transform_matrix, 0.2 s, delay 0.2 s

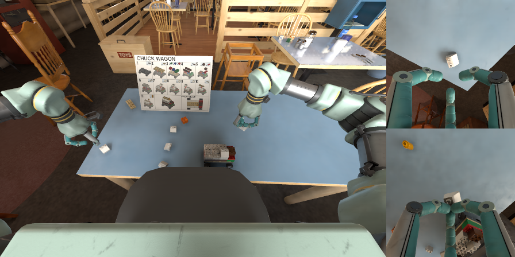R 485 -228 819, 0 0 -100, -100 2 0, 4, tips 0 -9 132, 9 5 132, -9 5 132. L 408 442 803, 0 0 -100, -48 -87 0, 35, tips 0 26 133, 21 -12 132, -22 -13 133. Base. Head 0 52. Camera 101 1 1282, 62 0 -79, 0 -100 0
right matrix: -0.016 -1.000 -0.003 0.485 -1.000 0.016 -0.001 -0.228 0.001 0.003 -1.000 0.819; gripper: 0.004; thumb: 0.000 -0.009 0.132; index: 0.009 0.005 0.132; middle: -0.009 0.005 0.132
left matrix: 0.875 -0.485 0.000 0.408 -0.485 -0.875 -0.001 0.442 0.000 0.001 -1.000 0.803; gripper: 0.035; thumb: 0.000 0.026 0.133; index: 0.021 -0.012 0.132; middle: -0.022 -0.013 0.133
base: 0.000 0.000 0.000
head: -0.001 0.901

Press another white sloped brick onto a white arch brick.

right matrix: 0.325 -0.946 -0.004 0.478 -0.946 -0.325 -0.002 -0.221 0.001 0.004 -1.000 0.839; gripper: 0.000; thumb: 0.000 -0.001 0.126; index: -0.003 -0.001 0.122; middle: 0.003 -0.001 0.123
left gripper: 0.034; index: 0.021 -0.013 0.132
head: 0.002 0.900
